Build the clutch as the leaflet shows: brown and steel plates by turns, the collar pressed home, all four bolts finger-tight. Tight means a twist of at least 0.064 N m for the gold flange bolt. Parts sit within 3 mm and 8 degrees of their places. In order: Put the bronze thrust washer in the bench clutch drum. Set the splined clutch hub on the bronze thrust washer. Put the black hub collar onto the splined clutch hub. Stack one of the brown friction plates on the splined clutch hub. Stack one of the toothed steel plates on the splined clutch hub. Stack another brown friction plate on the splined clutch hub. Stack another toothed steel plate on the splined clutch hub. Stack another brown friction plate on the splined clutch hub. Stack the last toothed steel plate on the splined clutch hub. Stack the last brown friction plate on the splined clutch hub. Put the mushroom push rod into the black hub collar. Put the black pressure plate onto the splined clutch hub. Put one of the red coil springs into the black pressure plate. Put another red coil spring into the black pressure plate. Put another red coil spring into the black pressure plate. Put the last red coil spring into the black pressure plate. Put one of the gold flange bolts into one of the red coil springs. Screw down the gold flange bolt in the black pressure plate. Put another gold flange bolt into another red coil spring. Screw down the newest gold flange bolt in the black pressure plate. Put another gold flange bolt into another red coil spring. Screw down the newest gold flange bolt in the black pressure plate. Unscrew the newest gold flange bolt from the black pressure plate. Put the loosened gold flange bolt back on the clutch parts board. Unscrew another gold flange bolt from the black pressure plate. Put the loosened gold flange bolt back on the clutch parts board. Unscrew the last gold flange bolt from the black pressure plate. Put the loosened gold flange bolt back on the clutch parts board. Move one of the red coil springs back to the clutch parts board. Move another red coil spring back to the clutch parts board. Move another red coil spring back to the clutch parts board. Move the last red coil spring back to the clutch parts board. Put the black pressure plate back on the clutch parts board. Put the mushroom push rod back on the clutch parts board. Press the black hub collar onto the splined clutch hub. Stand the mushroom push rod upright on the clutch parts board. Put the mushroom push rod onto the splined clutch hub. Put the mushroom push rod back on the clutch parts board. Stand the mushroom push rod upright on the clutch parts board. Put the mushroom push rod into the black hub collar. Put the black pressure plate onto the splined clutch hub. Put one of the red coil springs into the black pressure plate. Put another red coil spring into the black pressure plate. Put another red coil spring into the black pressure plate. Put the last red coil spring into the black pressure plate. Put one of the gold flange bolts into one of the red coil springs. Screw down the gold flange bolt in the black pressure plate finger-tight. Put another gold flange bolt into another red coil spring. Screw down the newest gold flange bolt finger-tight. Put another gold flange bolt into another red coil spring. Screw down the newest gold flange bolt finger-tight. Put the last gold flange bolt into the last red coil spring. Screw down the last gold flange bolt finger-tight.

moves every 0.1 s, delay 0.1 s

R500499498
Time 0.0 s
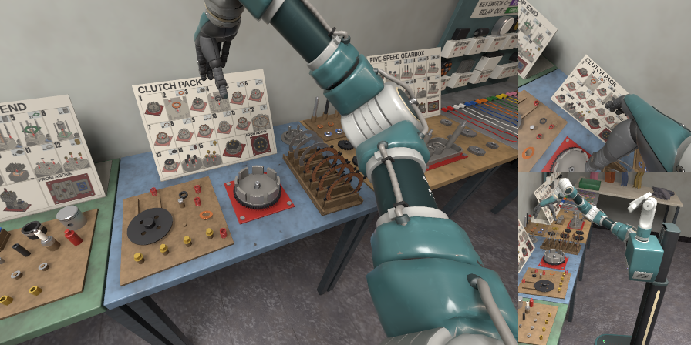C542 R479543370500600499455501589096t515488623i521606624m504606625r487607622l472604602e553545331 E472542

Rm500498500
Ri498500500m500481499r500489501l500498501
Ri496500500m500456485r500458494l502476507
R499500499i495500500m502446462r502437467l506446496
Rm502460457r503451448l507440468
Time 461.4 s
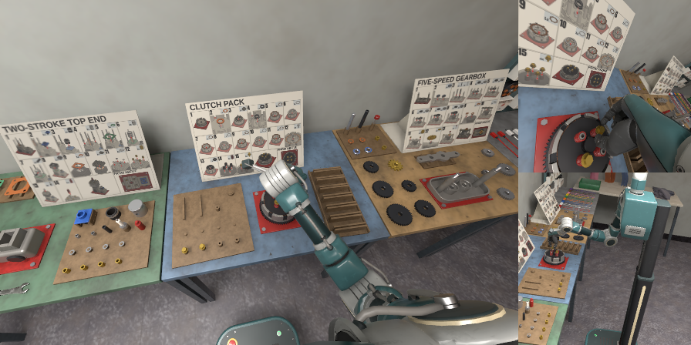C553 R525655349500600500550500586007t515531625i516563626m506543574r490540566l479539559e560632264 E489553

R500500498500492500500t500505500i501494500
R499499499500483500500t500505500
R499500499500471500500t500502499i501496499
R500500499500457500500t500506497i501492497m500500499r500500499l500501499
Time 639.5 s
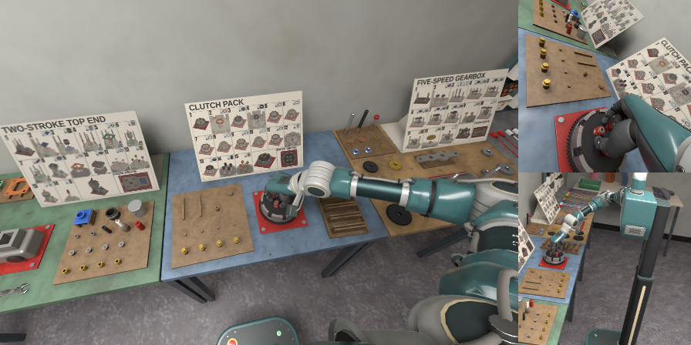C553 R517660339500600500418500558014t515526625i515567626m507543574r490540566l479539560e604583288 E489553

R499501499
hold
hold
Rt500507500i500493500
hold
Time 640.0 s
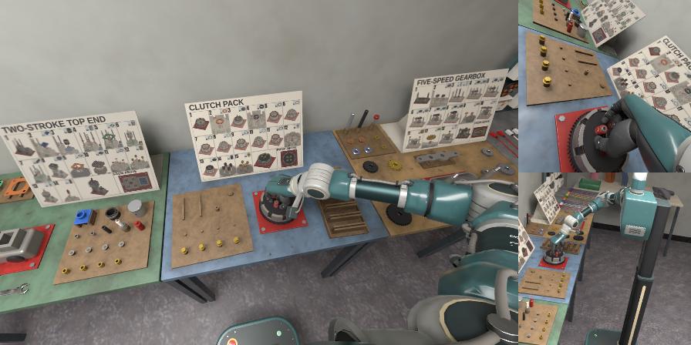C553 R517661339500600500418500558012t515528625i515566626m507543574r490540566l479539560e604583288 E489553

Rt500507499i500492499
Rt500506499i501492499
Rt501504499i501495499
Rt501506498i501493498m500500498r500501498l500500498
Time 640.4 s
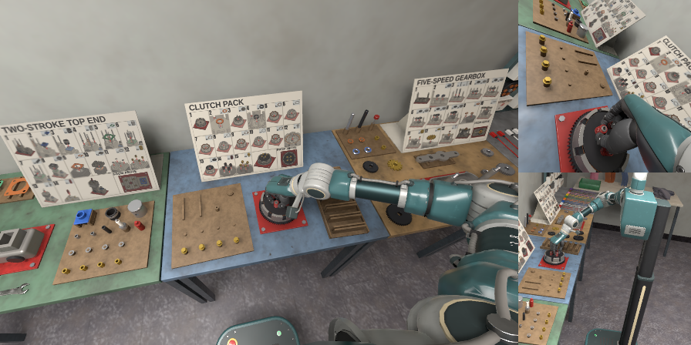C553 R517661339500600500418500558005t515532625i515560626m507543574r490540566l479539560e604583288 E489553

R499498499i501494498m500500497r500500497
R499495499m500500497l500500497
R499492499m500500497r500500497
R499491499m500500497l500500498
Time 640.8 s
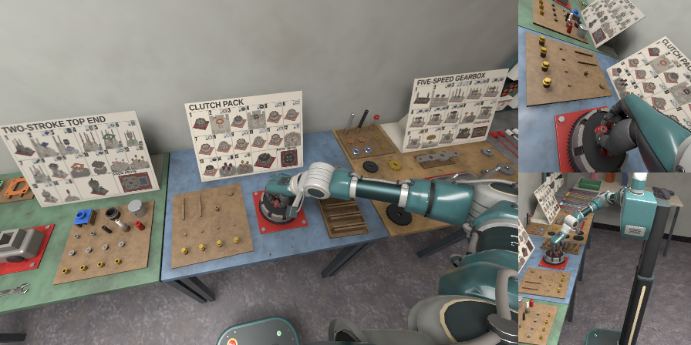C553 R517659339500600500418500558004t515532624i516560626m507544570r490540563l479540557e604582288 E489553

R499490499
R499490499m500500498r500501498l500501498
R499489498
R500488498
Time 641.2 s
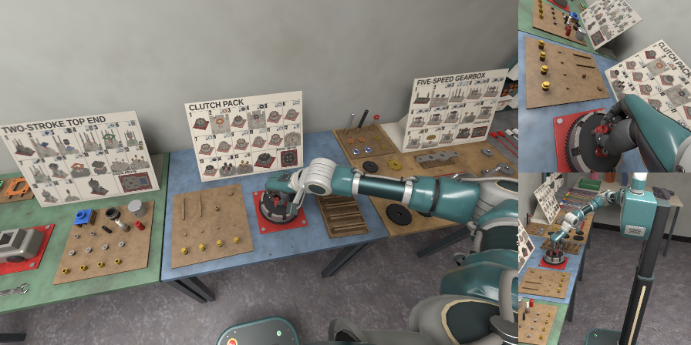C553 R517655339500600500418500558004t515532624i516560626m507544568r490541560l478540554e605581288 E489553

R496491496
R488498492e496501504
R479505487e491508507
R472509483
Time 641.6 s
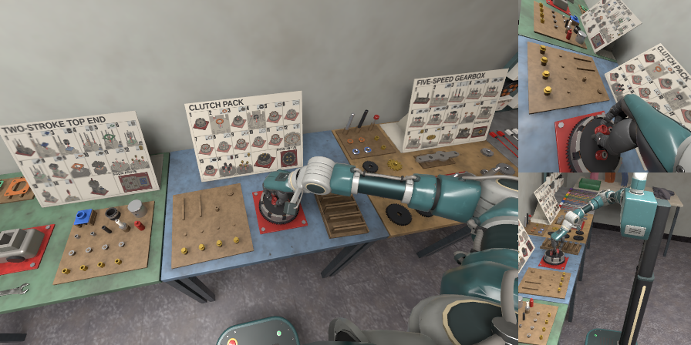C553 R513654336500600500418500558004t515532624i516560626m507544568r490541560l478541554e604582289 E489553

R467514480
R465518479
R467523479
R470526481
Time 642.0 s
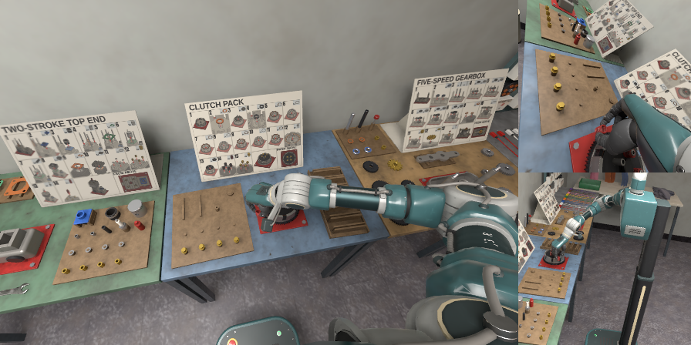C553 R500660329500600500418500558004t515532624i516560626m507544568r490541560l478541554e598589292 E489553

R476526484
R483524489
R490518493
R496509496
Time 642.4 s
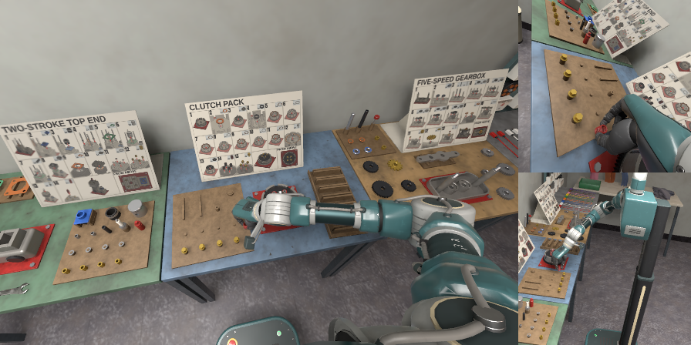C553 R491671323500600500418501558004t515532624i516560626m507544568r490541560l478541554e589600291 E489553

hold
hold
hold
R499500499502500501500
R499502498504500502500
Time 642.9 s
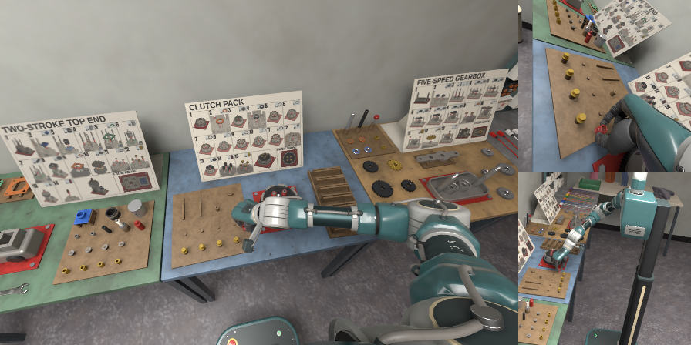C553 R491673323500600500418500558004t515532624i516560626m507544568r490541560l478541554e588602290 E489553

R499503498505500502500
R499503498504500501500
R499503499
R499503499
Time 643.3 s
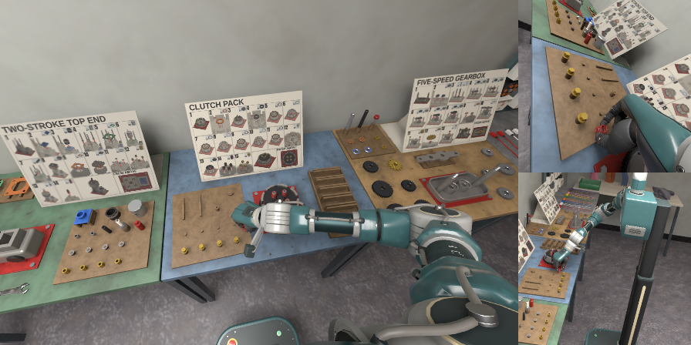C553 R491674323498600506418495558004t515532624i516560626m507544568r490541560l478541554e589604288 E489553

R500503499
hold
R499499499
R499499499
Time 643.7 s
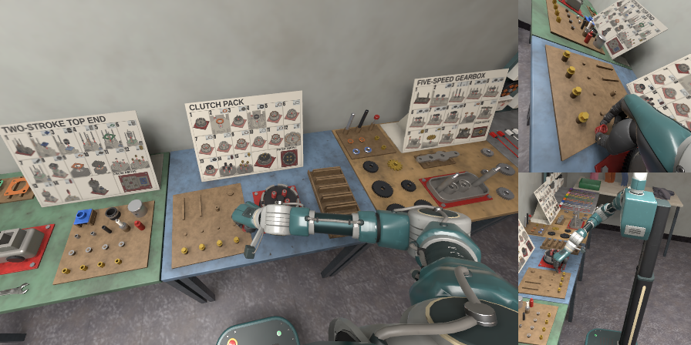C553 R491675323498600506418495558004t515533624i516560626m507544568r490541560l478541554e589604288 E489553

R499500499
hold
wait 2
Rt501504499i501495498
Rt500502500i500498500
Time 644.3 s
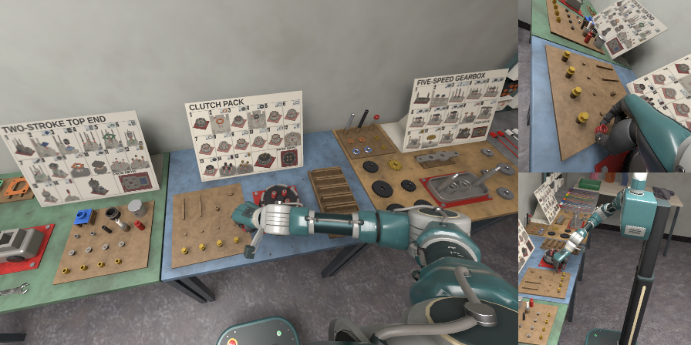C553 R491675323498600506418495558004t515533624i516560626m507544568r490541560l478541554e589604288 E489553

R500499499t500499500i500501500
Rt500499500i500501500
Rt500498500i500502500
Rt500498500i499502500
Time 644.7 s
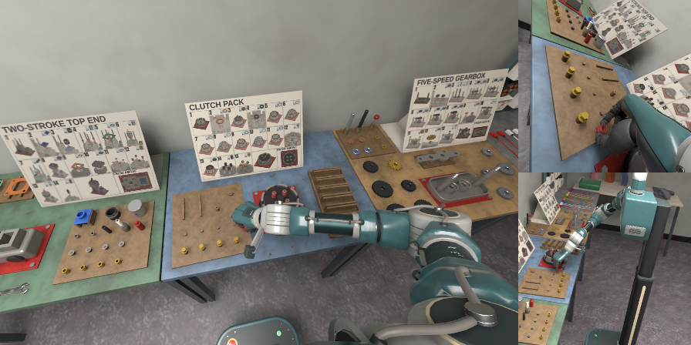C553 R491674323498600506418495558007t515531624i516561626m507544568r490541560l478541554e589604288 E489553

Rt500496500i499505500
Ri499505500m500500502r500500502l500499502
Rr500500503l500499504
Ri500501499m500500502r499500503
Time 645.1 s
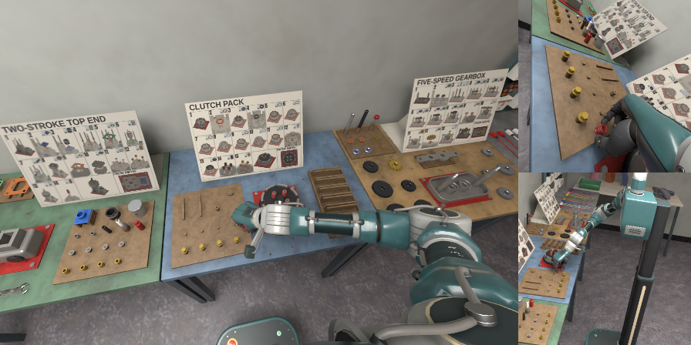C553 R491674323498600506418495558012t515528624i515566626m507544568r490541560l478540555e589604288 E489553

Rm499500502l501499502
Rm499500502r500500502l500500502
Rm500500502r500500502
R499499499m500500502l500500501
R499498499m500500502r500499501
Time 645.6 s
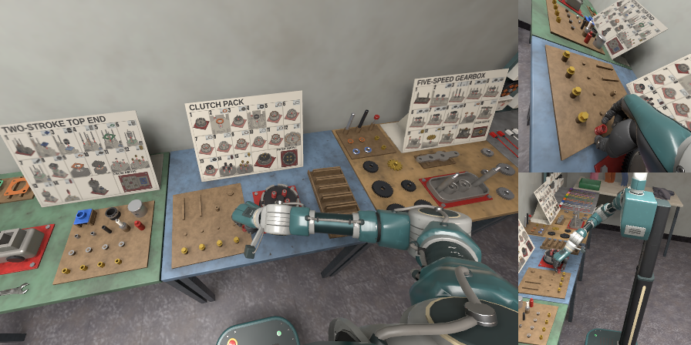C553 R491674323498600506418495558013t515527624i515567625m506544572r490541565l478539559e589604288 E489553

R499494499m500500502r500499501
R500488498
R500480498m500500501
R500472499
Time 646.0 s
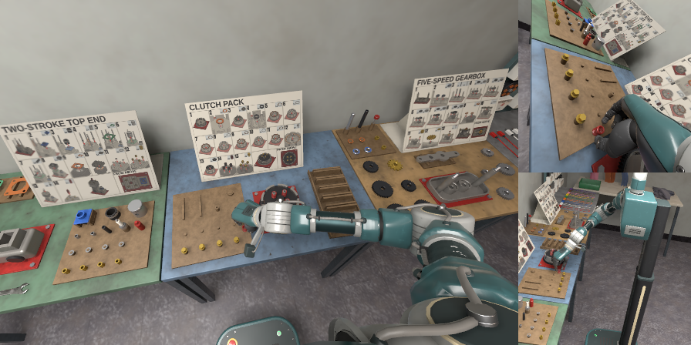C553 R491669323498600506418495558013t515527624i515567625m506543574r490540566l478539560e590602288 E489553

R506466505
R516464512499500500500
R525468519
R530473524498500499500
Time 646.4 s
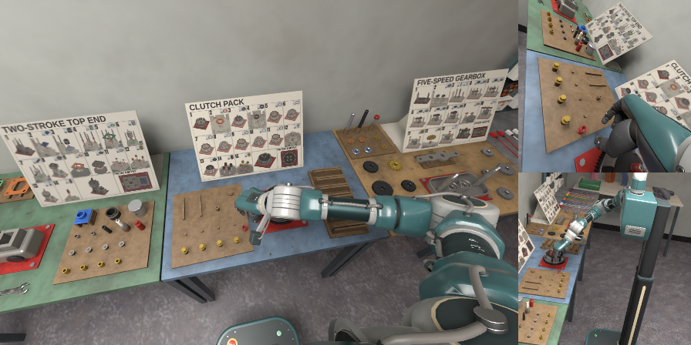C553 R496656327498600505419495558013t515527624i515567625m506543574r490540566l478539560e594596290 E489553

R534480527
R535485529498500499500
R537492529498500499500
R537498529498500499500
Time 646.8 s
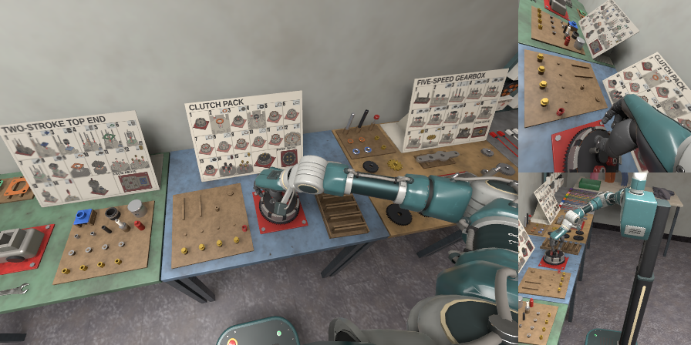C553 R513648340499600502418498558013t515527624i515567625m506543574r490540566l478539560e604581289 E489553

R532506525
R525513520499500500500e503493500
R515511512
hold
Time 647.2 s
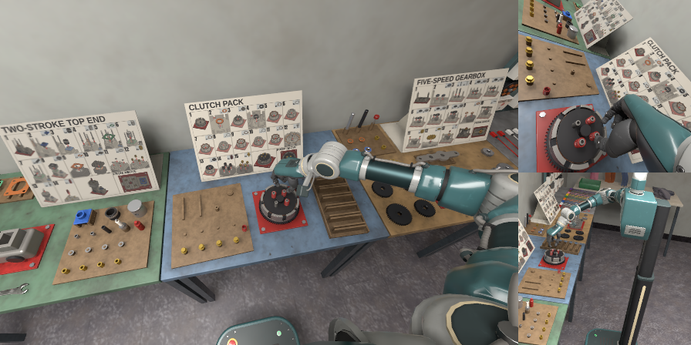C553 R524652349499600501419499558013t515527624i515567625m506543574r490540566l478539560e606577288 E489553

R500500499500500499500
hold
hold
R498507498
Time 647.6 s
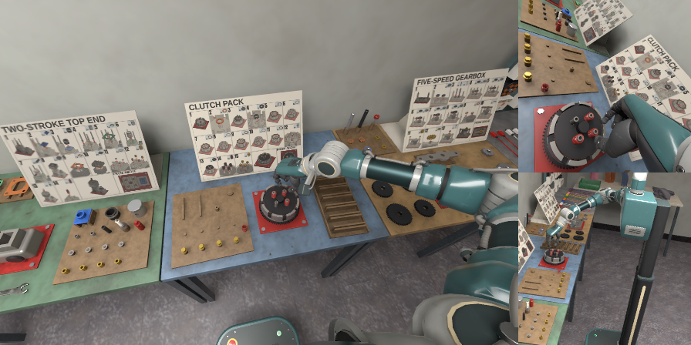C553 R525652349500600500418500558013t515527624i515567625m506543574r490540566l478539560e606577289 E489553

R498513499
R499515499
R499513499
R499511498
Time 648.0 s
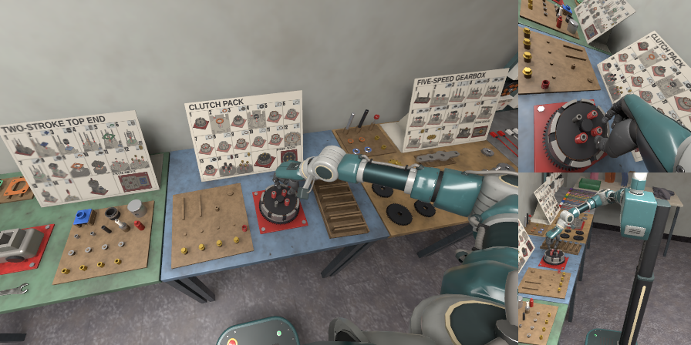C553 R525658349500600500418500558013t515527624i515567625m506543574r490540566l478539560e605580289 E489553

R499508498
R499505498
hold
hold
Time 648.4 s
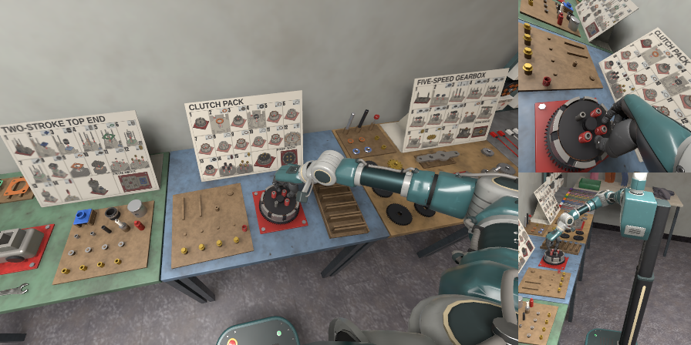C553 R525661349500600500419500558013t515527624i515567625m506543574r490540566l478539560e604581289 E489553

hold
Rt500505500i500496500
hold
Rt500505500i500496500
Rt500505500i500496500
Rt500505500i500496500
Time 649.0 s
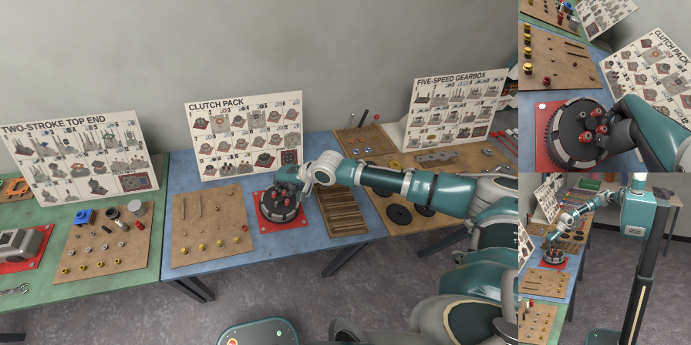C553 R525661349500600500419500558006t515532625i515563625m506543574r490540566l478539560e604581289 E489553

Rt500499500i500495500
Rt500503499i500497499
Rt501506498i501496498m500500497r500500498l501500498
R499498499t501508498r500500497
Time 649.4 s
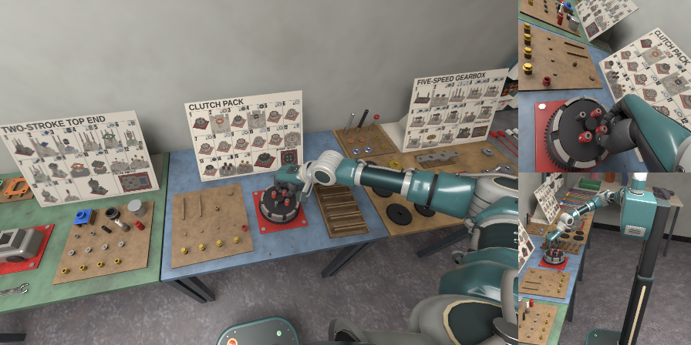C553 R525661349500600500419500558005t515532625i515561625m506543573r490540565l479539559e604581289 E489553

R499495499t501508498i501495499m500500497r500500497l501500497
R499492499m500500497r500500497
R499491499m500500497l500501498
R499490499
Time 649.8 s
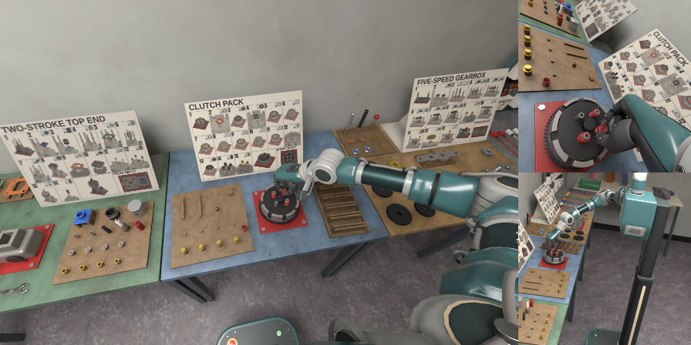C553 R525658349500600500419500558004t515534624i516561626m507544569r490540562l479539556e605580289 E489553

R499489499m500500498r500501498l500501498
R499489499
R498488498
R494488496
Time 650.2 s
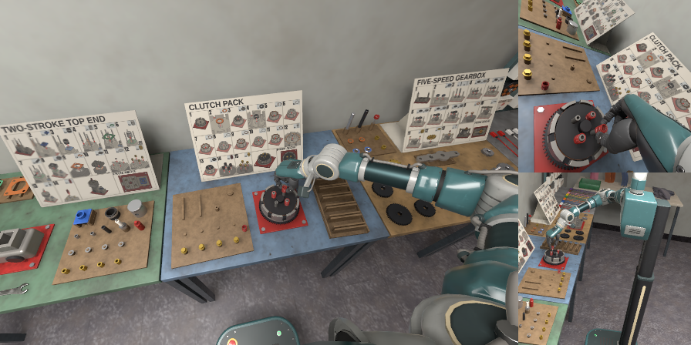C553 R525654349500600500419500558004t515534624i516561626m507544567r490541560l479540554e605579289 E489553

R488488494
R478488490
R467488487
R460494484
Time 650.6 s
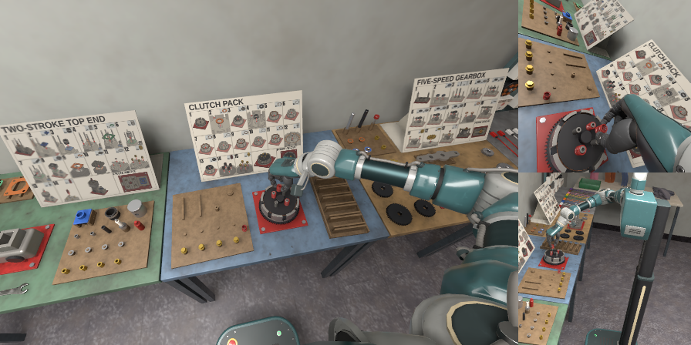C553 R516649346500600500418500558004t515534624i516561626m507544567r490541560l479540554e603579291 E489553

R457504482e479516514
R459515482e476520513
R462525484e475524510
R467532486
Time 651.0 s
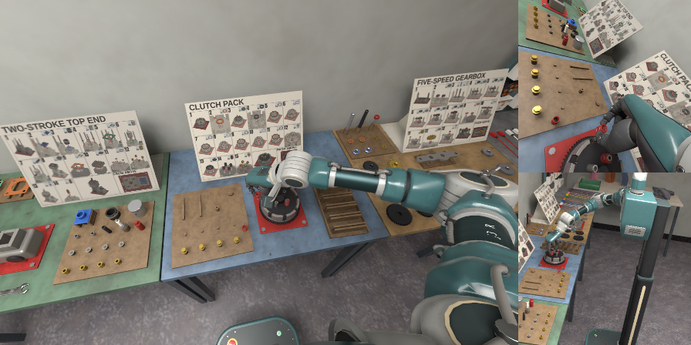C553 R499655339500600500418500558004t515534624i516561626m507544567r490541560l479540554e593588297 E489553

R471536488
R478535490
R485531493
R491521495
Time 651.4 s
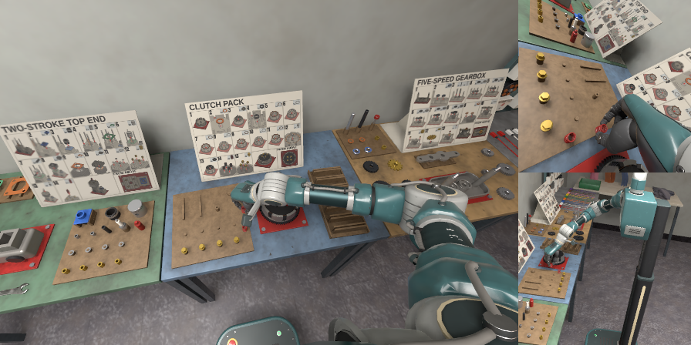C553 R490668336500600500418500558004t515534624i516561626m507544567r490541560l479540554e586597297 E489553

R496510497
hold
hold
hold
R500500499
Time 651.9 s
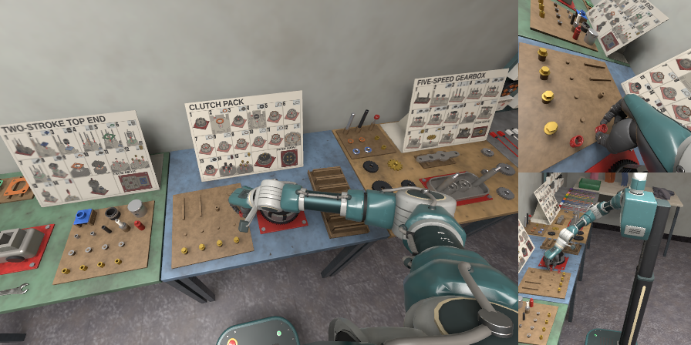C553 R488672335500600500418500558004t515534624i516561626m507544567r490541560l479540554e583600296 E489553

R500502499501500501500
R501503498502500502500t501505499r500501500
R501504498
R500504498
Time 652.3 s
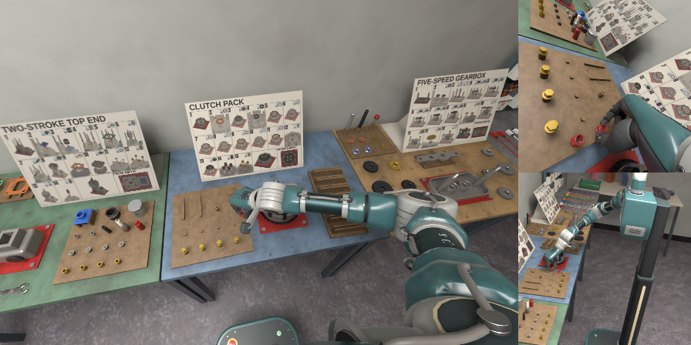C553 R489673335498600502418498558004t515534625i516561626m507544567r490541560l479540554e584601295 E489553

R499504499501500500500
R499503499
R499500499
hold
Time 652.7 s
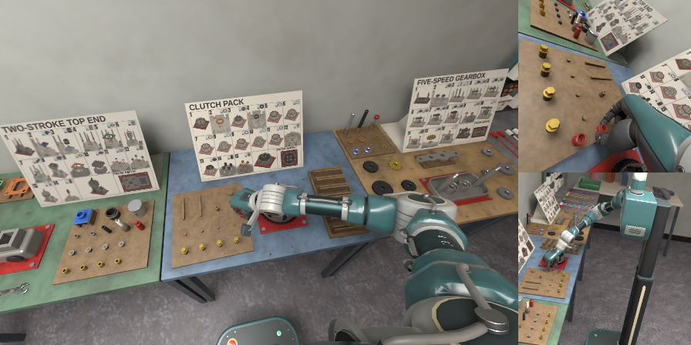C553 R488674335498600503418497558004t515533625i516561626m507544567r490542560l479540554e584602295 E489553

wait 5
Rt500503499i500497499
R500499499t500499500i500501500
hold
Rt500498500i500502500
Rt500498500i500502500
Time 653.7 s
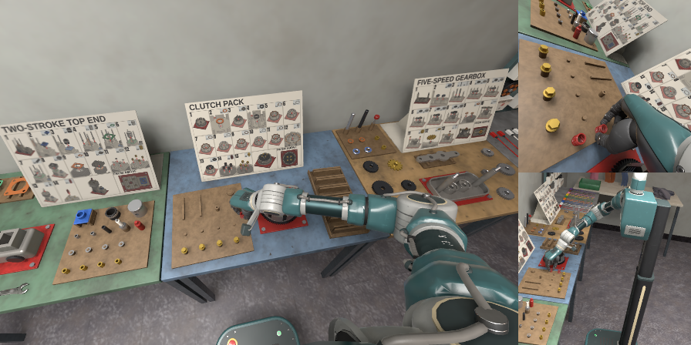C553 R489674335498600503418497558006t515532625i516562626m507544567r490542560l479540554e584602294 E489553

Rt500497500i500503500
Rt500495500i499504500m500500502r500500502l500500502
Rt500496500m500500505l500500503
Rm500500505
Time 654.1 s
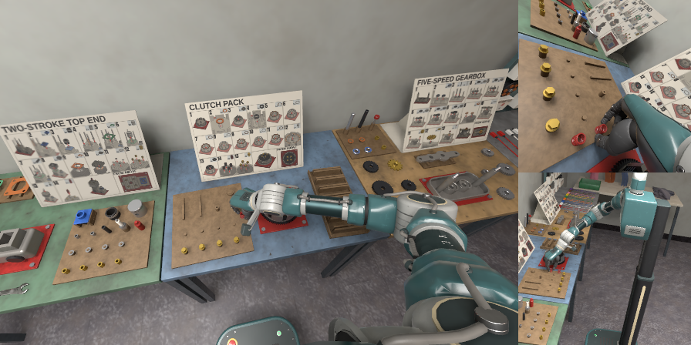C553 R489674335498600503419497558011t515529625i516565626m507544568r490542560l478540554e584602294 E489553

Rm500499503r500500502
R499499499m500500502l500500502
R499498499r500500502
R499495499m499501502r500500502
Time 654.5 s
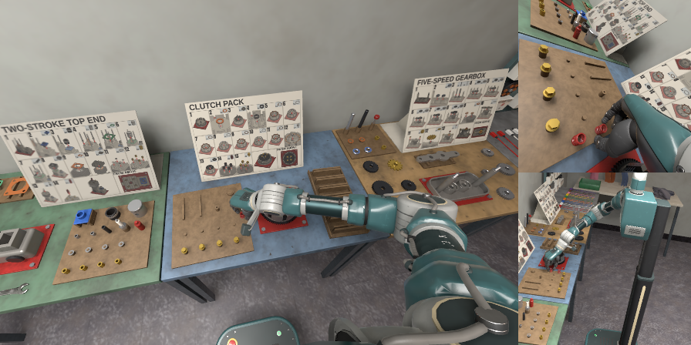C553 R489674335498600503418497558014t515526625i515567626m507543573r490541563l478540558e584602294 E489553

R499490499l500499501
R499481499r500499501
R499473499r500499501l501499501
R503471500500508500500
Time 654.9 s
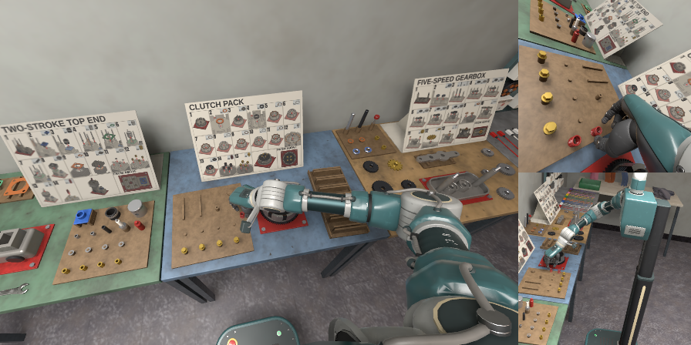C553 R489668335498600503419497558014t515526625i515567626m506544574r490541565l478539559e585600295 E489553

R509472503499520500500
R514478505499528500500r500500501
R517485507500530500500
R518490508500530500500e500507493
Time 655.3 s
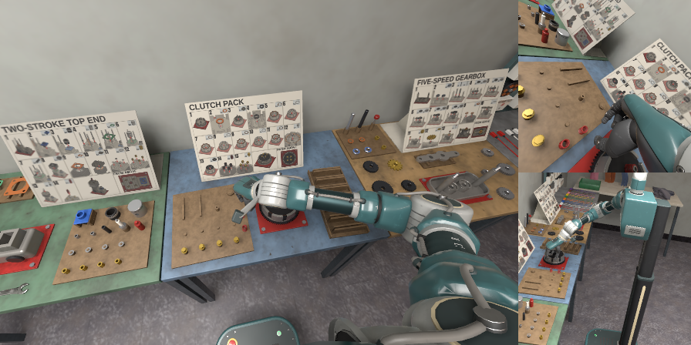C553 R494657337499600502444497583014t515526625i515567626m506544574r490540566l479539560e588601292 E489553

R519492509499530500500e498506496
R519492509499530500500e496507497
R519493509499531500500e493508498
R519493509500531500500
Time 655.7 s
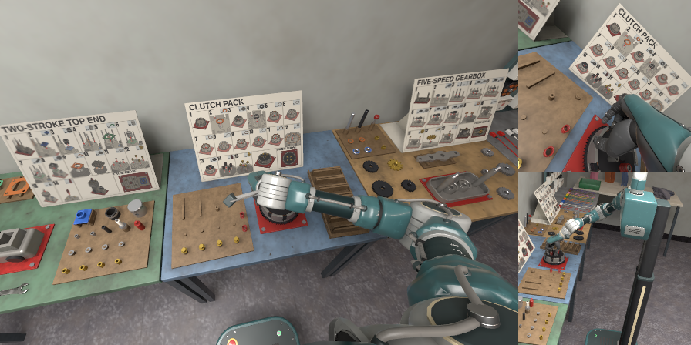C553 R503654342499600501486499599014t515526625i515567626m506544574r490540566l479539560e586604290 E489553

R519493509500530499500
R519493508499530499500
R519495508499530500500
R517500508499530500500e486508503
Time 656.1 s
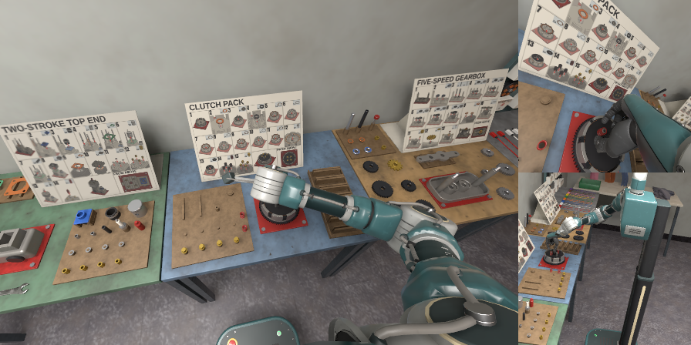C553 R512651346499600501531500595014t515526625i515567626m506544574r490540566l479539560e582608290 E489553

R514505506499530499500e483508504
R509506504499522499500
R503503501
hold
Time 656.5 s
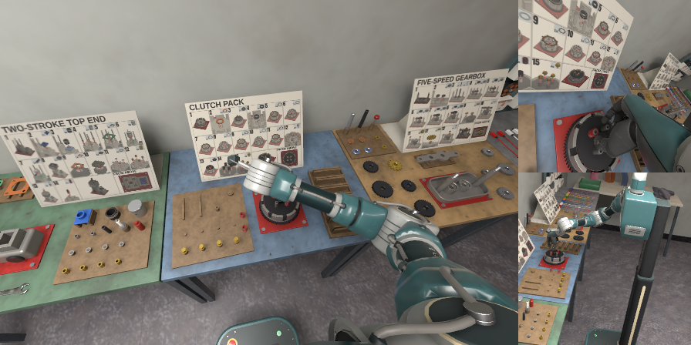C553 R516653348500600499558501581014t515526625i515567626m506544574r490540566l479539560e577611291 E489553

hold
R499501499
R499507499501500500500
R499513499
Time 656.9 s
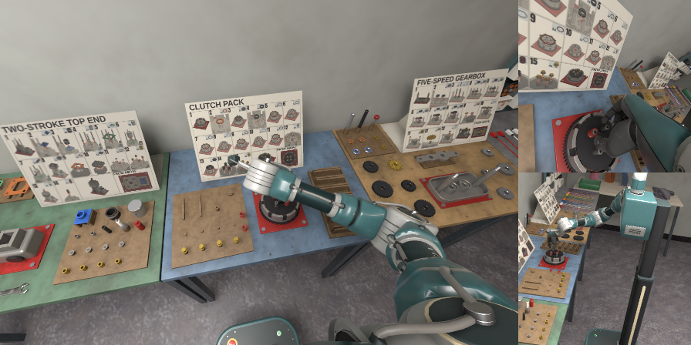C553 R516653348500600500558500582014t515526625i515567626m506544574r490540566l479539560e576611291 E489553

R499515499
R499514499
R499511499
R499509499
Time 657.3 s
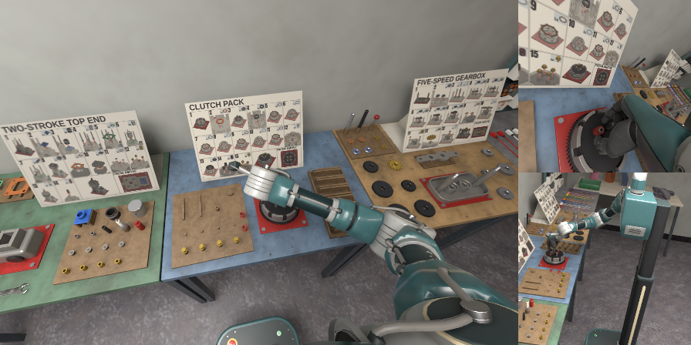C553 R516659348500600500558500581014t515526625i515567626m506544574r490540566l479539560e576612289 E489553

R499505499
hold
hold
Rt500504500i500496500
Rt500506500i501494500
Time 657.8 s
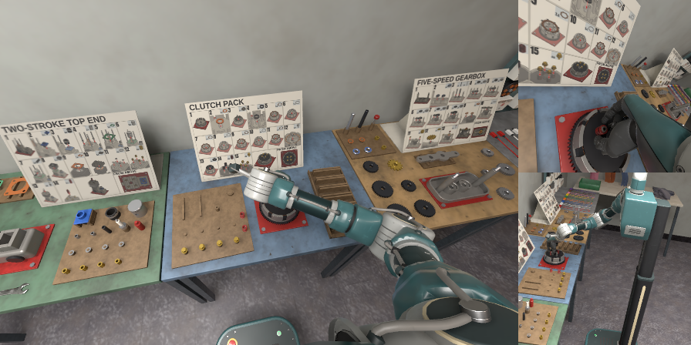C553 R516661348500600500558500581013t515527625i515567626m506544574r490540566l479539560e576613289 E489553

Rt500506500i501493500
Rt500506500i501493500
Rt500501500i500494500
Rt500503499i500496499
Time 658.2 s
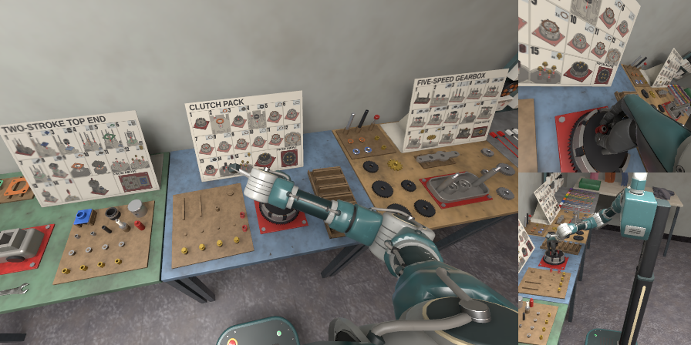C553 R516661348500600500558500582005t515532625i516561626m506544575r490540566l479539560e576613289 E489553

Rt500507498i500494498m500500497r500500498l500500498
Ri501495498r500500497l500500497
Rt500509498i501493498m500500497
R500497498t501508498m500500497r500500497l500500497
